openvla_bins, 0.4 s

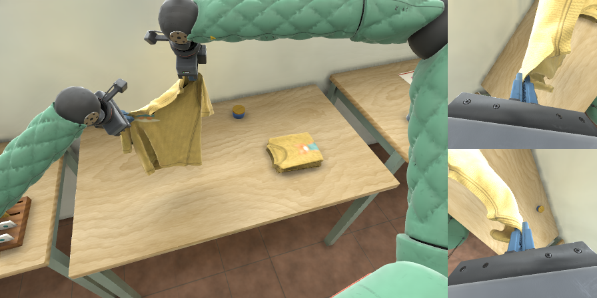R -88 -208 730, 0 26 97, 1 -97 26, 3. L -284 -92 773, 16 0 99, 58 81 -9, 3. Base. Camera 1725, 0 -64 -77

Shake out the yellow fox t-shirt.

125 130 125 128 112 108 0 109 110 97 105 109 164 13 128 128 128
